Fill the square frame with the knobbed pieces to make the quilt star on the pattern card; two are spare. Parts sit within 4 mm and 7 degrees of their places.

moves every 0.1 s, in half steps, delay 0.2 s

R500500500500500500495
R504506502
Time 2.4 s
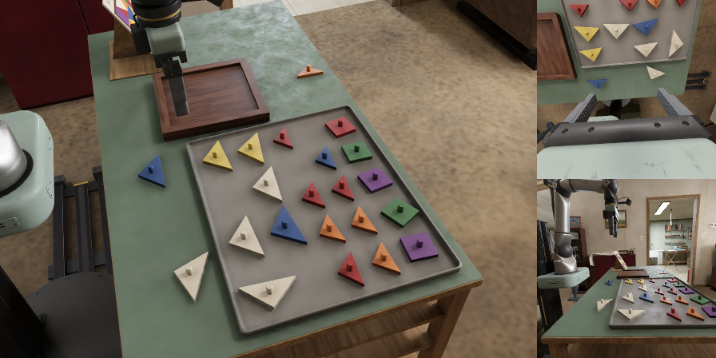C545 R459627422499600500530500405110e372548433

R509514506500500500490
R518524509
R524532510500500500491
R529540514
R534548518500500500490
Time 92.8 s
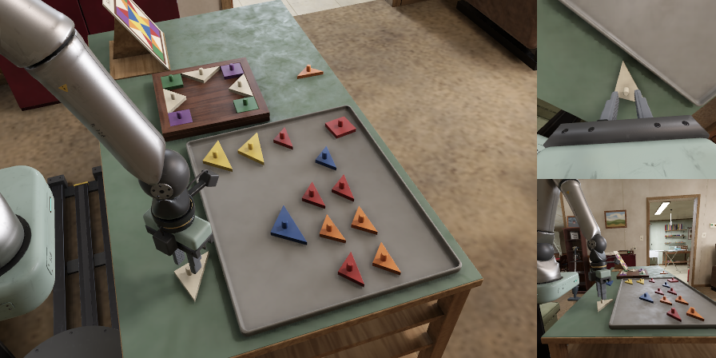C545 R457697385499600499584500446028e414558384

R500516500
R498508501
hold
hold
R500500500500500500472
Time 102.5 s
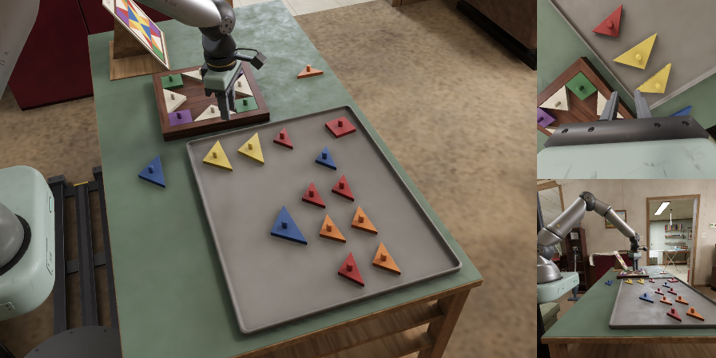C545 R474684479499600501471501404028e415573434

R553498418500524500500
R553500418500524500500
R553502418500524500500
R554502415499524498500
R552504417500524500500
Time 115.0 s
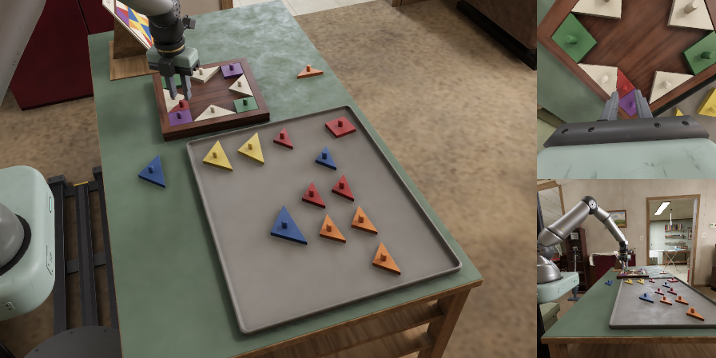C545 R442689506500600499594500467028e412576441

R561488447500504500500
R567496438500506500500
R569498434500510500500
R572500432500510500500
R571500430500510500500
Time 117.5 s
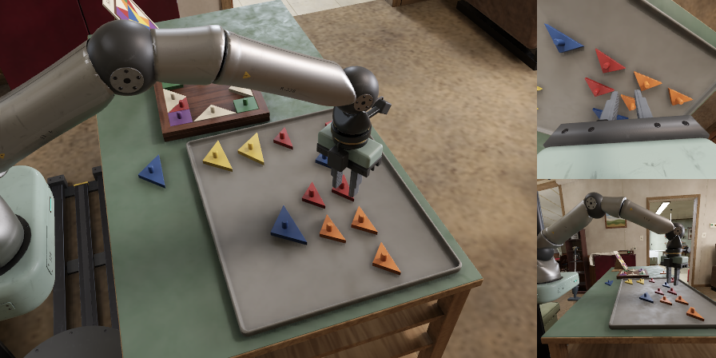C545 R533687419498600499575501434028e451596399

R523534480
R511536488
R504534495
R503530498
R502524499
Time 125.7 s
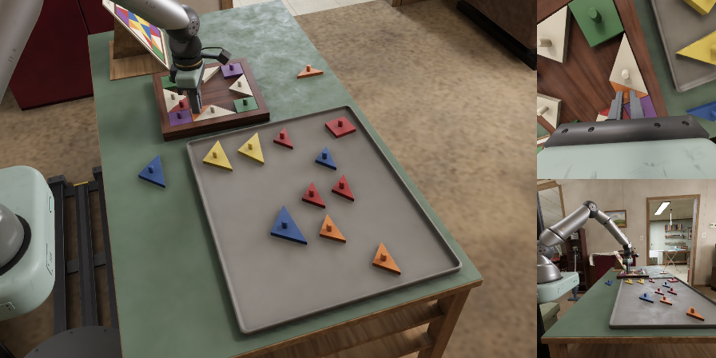C545 R451697502499600500493500400022e409579448

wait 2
R500490500
R502476499
R504464495
R510460491
R525464480500494500500
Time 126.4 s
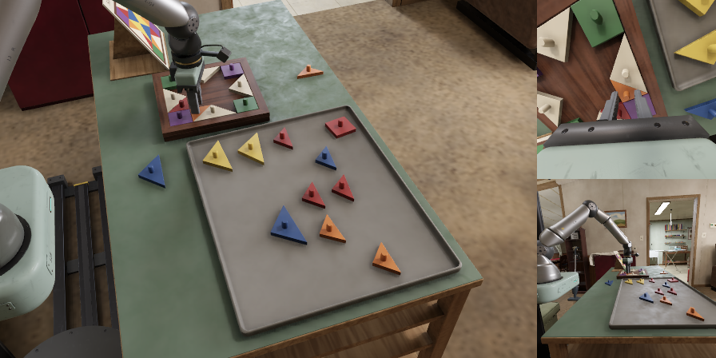C545 R451694502499600500493500400028e408578447

R542470469500486500500
R549480462500478500500
R551488461500470500500
R549494462500466500500
R546500462500466500500
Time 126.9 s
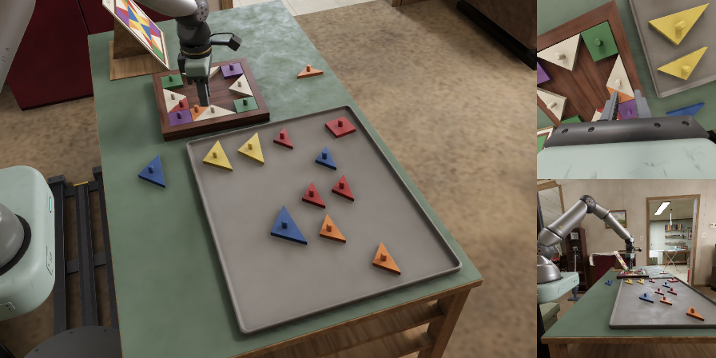C545 R459686496499600501503501400028e411574440

R545502463500466500500
R546502462500466500500
R546500464500466500500
R547500466500466500500
R546500464500466500500
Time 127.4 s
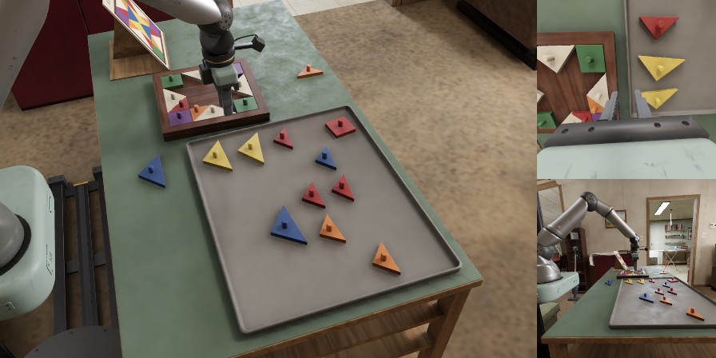C545 R472685485499600500535501406028e419575433

R545500463500468500500
R545500463500466500500
R544502461500466500500
R545500463499466498500
R543500464499466498500
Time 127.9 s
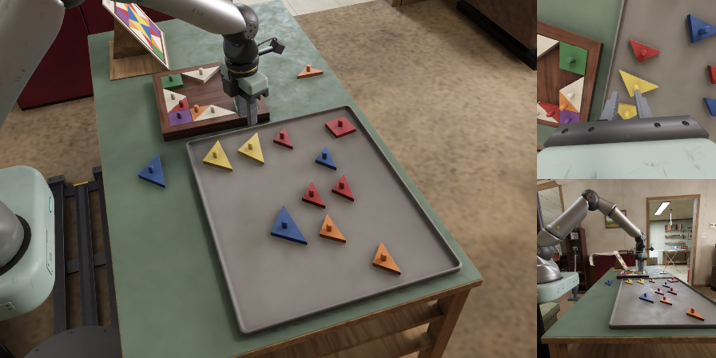C545 R484685475499600500564501423028e427577426

R543502464500466500500
R543502464500466500500
R544502465500466500500
R544502465500466500500
R546502464500468500500
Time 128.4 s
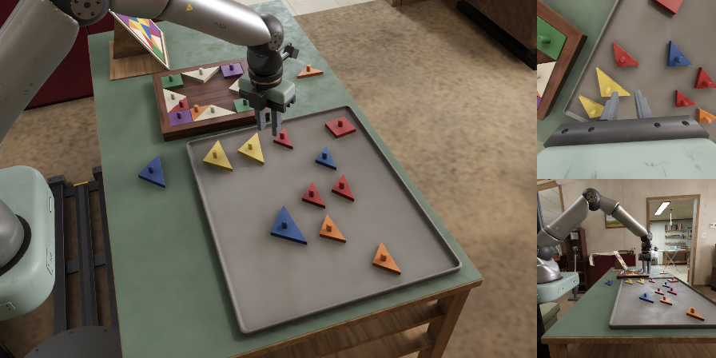C545 R497685464499600499585500448028e434580418

R544502465500466500500
R547502466500466500500
R547500466500466500500
R547500466500466500500
R546502464500466500500
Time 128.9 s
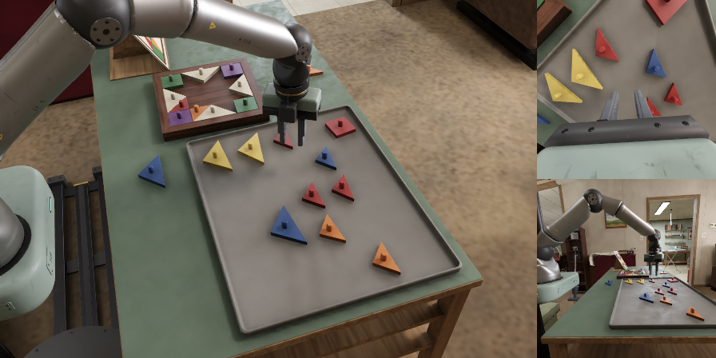C545 R509686455499600499598501478028e441586412

R546504464500466500500
R546504464502468499500
R545508463501468497500
R545514460499470498500
R543522467500476500500
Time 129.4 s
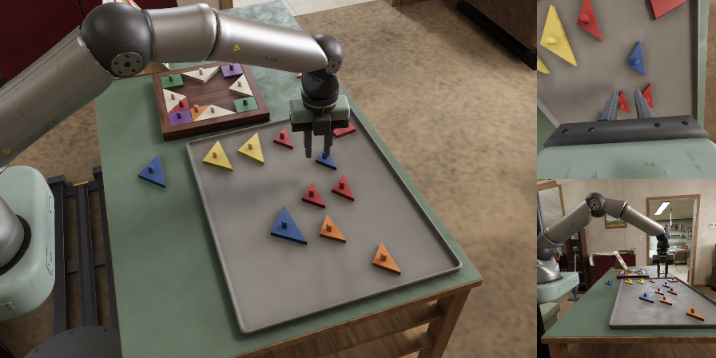C545 R522686445499600499599501511028e448594405

R539526472500484500500
R525532480
R515536490500498500500
R507534496
R502530499
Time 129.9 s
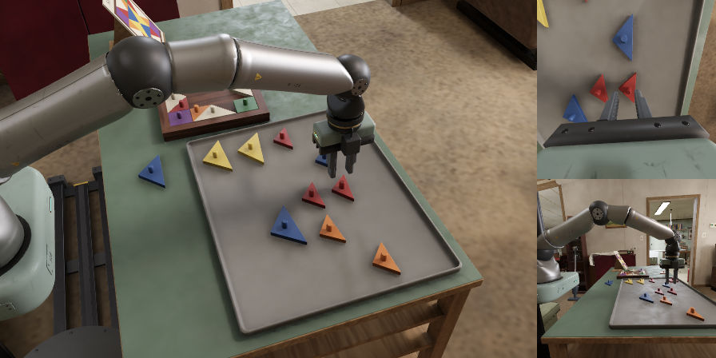C545 R532693436500600499595501530028e454604402

R500522500
R500518500
hold
hold
R500498500500500500472
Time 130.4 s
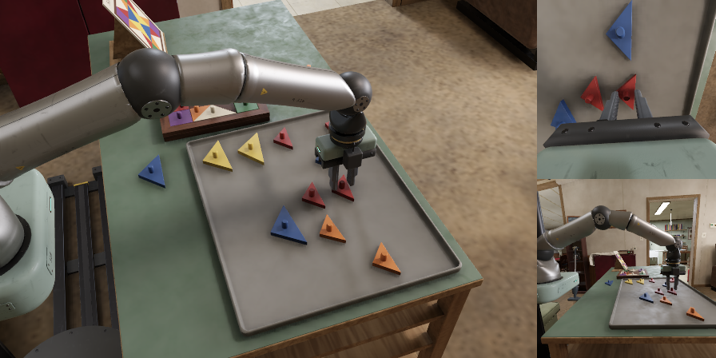C545 R533700436500600499595501530028e456609402

hold
hold
hold
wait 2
R500488500
R501474502
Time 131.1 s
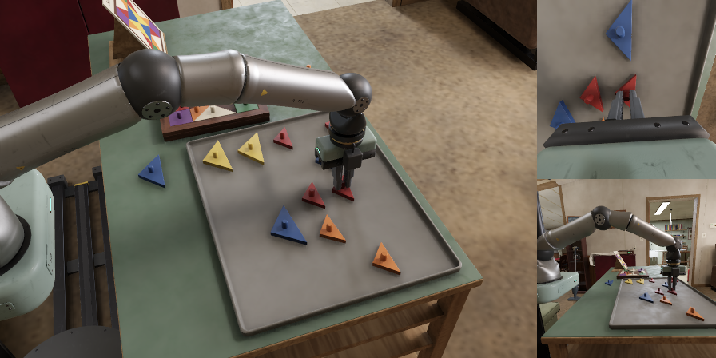C545 R533700436500600499595501530011e456609402

R500462500
R497458502
R486456514500506500500
R471458529500512500500
R464468539500522500500
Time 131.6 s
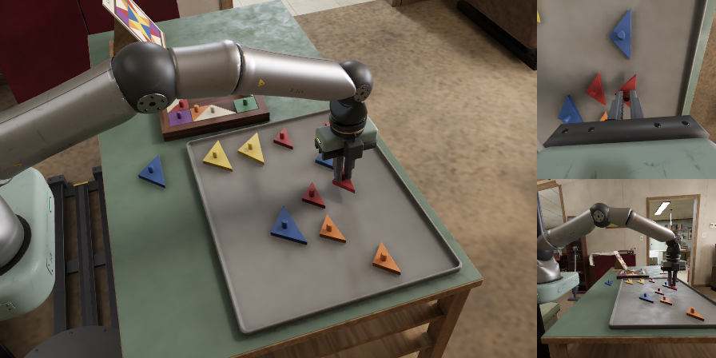C545 R533693436500600499595501530011e455605402

R463480542500530500500
R464490539500534500500
R466494535500534500500
R469496533500534500500
R470498535501534502500
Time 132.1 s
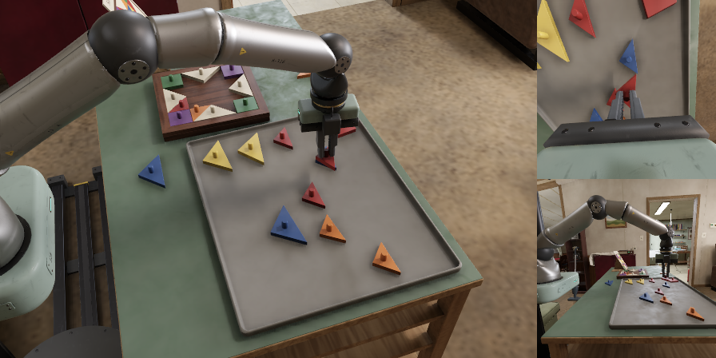C545 R524685446500600499600500508011e449595407

R472498533500534500500
R471500532500534500500
R471500532500534500500
R471498532498536501500e487490516
R470498535500534500500e486490519
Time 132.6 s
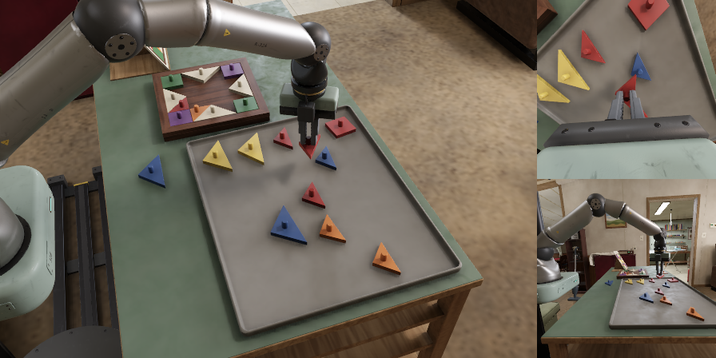C545 R516685455500600499597500475011e444590413

R469498533500534500500
R469496533500534500500
R472498533501534502500
R472500533501534502500
R470498535500534500500
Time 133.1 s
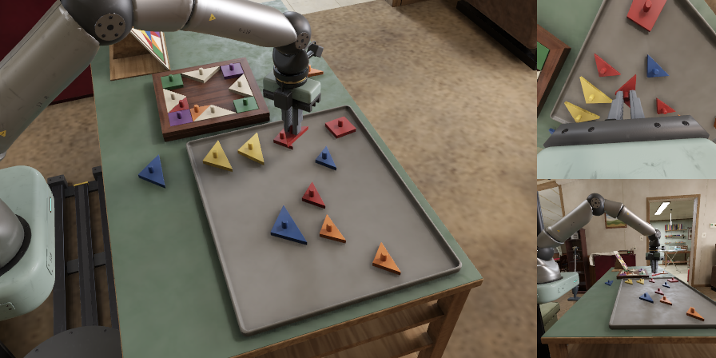C545 R507684464499600499583500444011e439587419

R469496533500536500500
R471498532500536500500
R472498533500534500500
R470498535500534500500
R469498533500534500500
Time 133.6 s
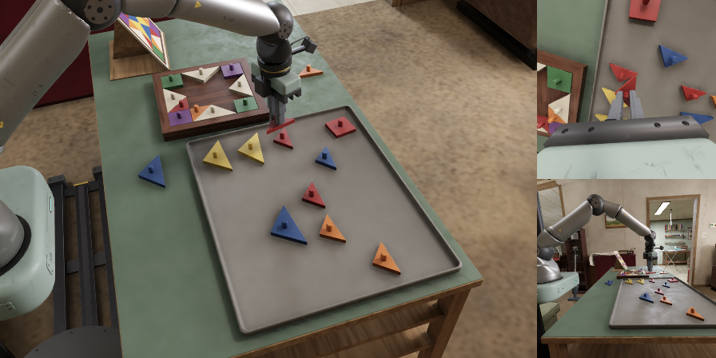C545 R499684473499600500560501420011e434584425

R469500533500534500500
R469500533500534500500
R469500533500534500500
R470498535500534500500
R472496533500534500500
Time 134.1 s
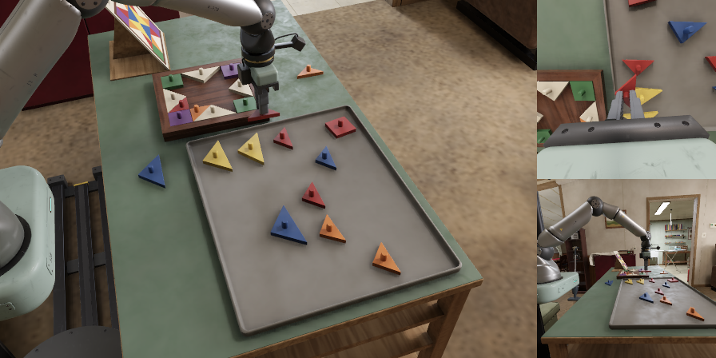C545 R491683483499600500530500405011e429583432

R471496532500534500500
R470498530500534500500
R471502532500534500500
R471504532500534500500
R469504536500534500500
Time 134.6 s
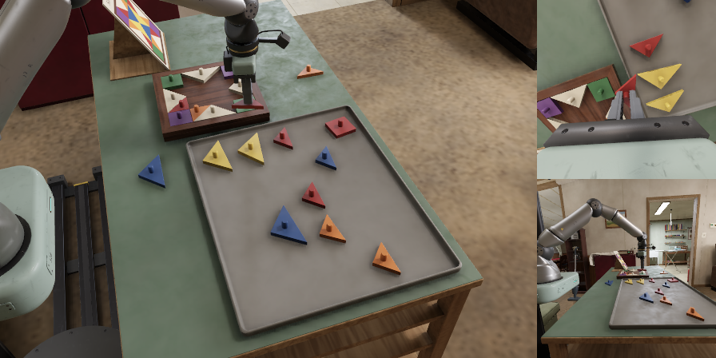C545 R483683492499600500498500400011e423582438

R465506538500534500500
R463508542500528500500
R463510542500522500500
R470518535500514500500
R478526525
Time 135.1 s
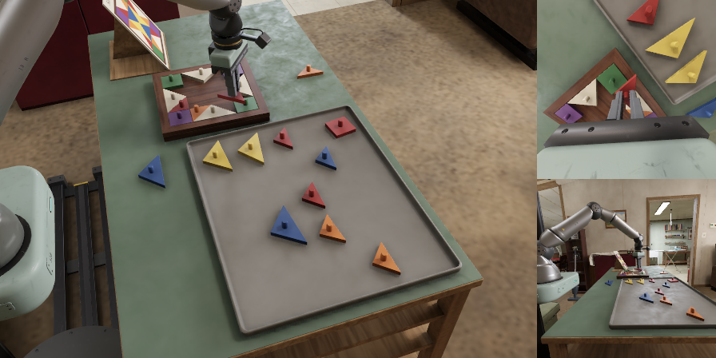C545 R474684502499600501467500406011e417583446

R489530512
R493528504
R498524501
R500518500
R502508499500502500500
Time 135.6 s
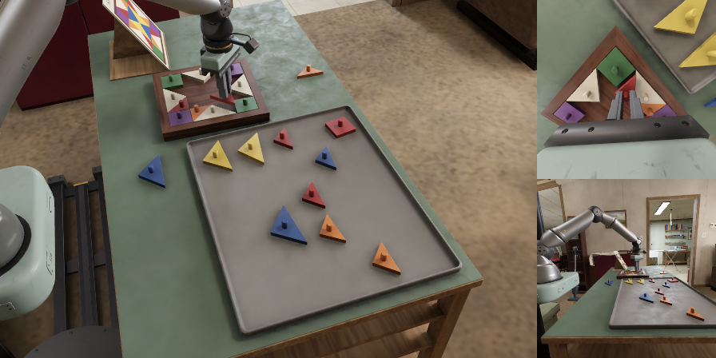C545 R469691508499600500461500408011e415587450

hold
hold
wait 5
R500502500
R500504500500498500500
R500504500
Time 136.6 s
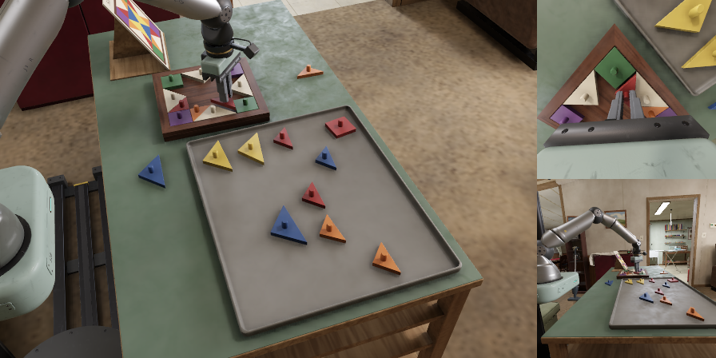C545 R469693508499600501460500408011e416588451

R500504500
R500506500
R500508500
R502508499
R502506499
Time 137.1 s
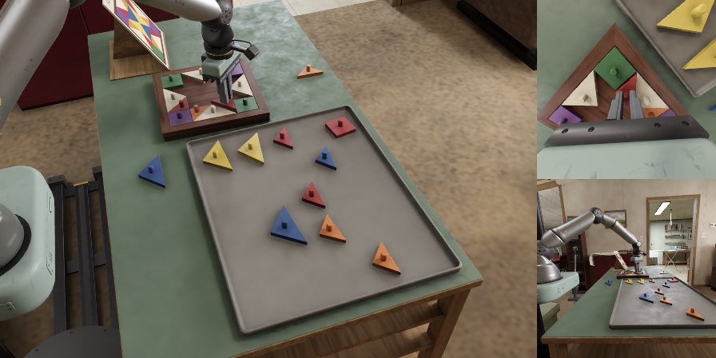C545 R469694508499600500461500408011e416589451

R502506499
R502506496
R502506496
hold
R500502500
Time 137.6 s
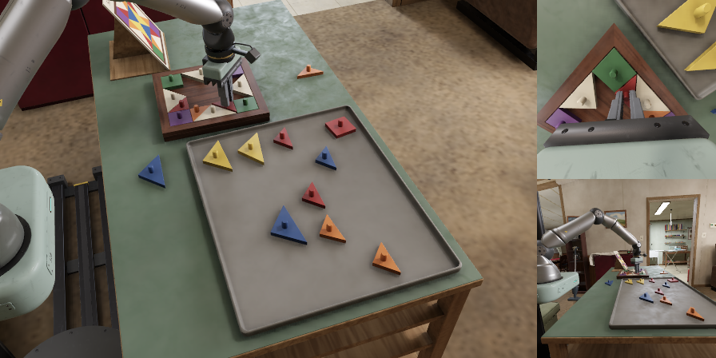C545 R469696507499600501461500408011e417589451

hold
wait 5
R500500500500500500517
hold
hold
hold
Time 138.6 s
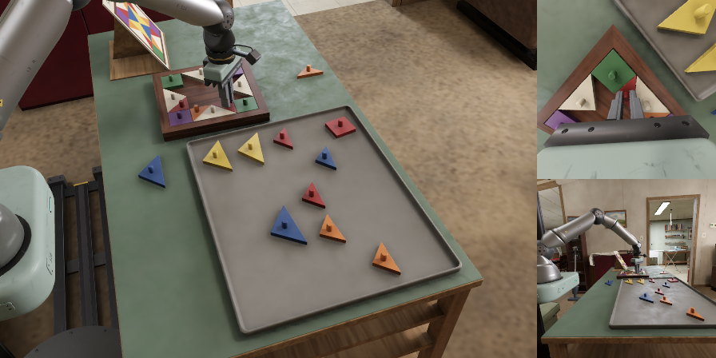C545 R469697507499600501461500408019e417590451

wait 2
R500488500
R501474497
R504464495
R509460489
R518462473
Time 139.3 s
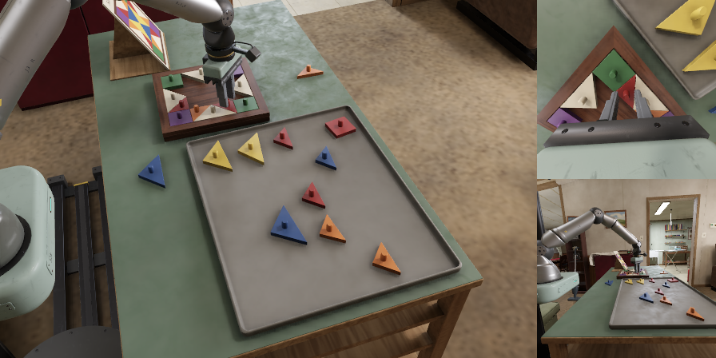C545 R469694507499600501461500408028e416588451

R529468457
R540478442500498500500
R545486431500496500500
R552494424500494500500
R555500420500494500500
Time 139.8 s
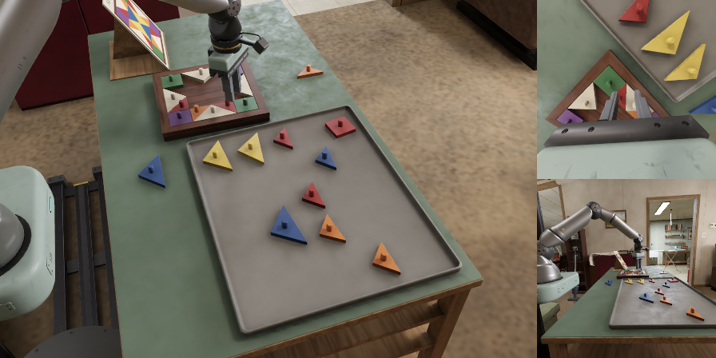C545 R476685498499600501462500408028e417582444

R557502416500494500500
R557502416500494500500
R557502416500494500500
R556502414500494500500
R557502416500494500500
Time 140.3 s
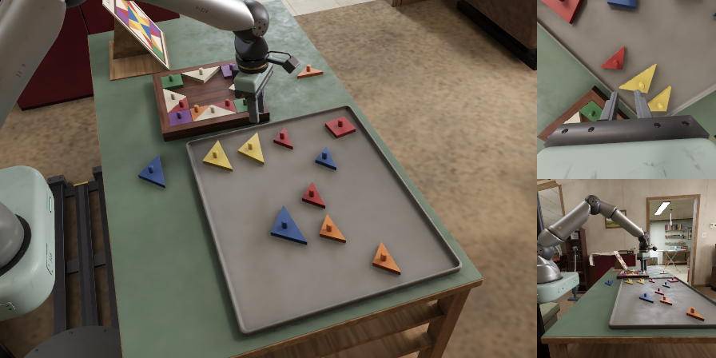C545 R490684475499600501467501406028e425580433

R558504418498494501500
R558502418498494501500
R555500417500494500500
R554500415502494499500
R554504415500494500500
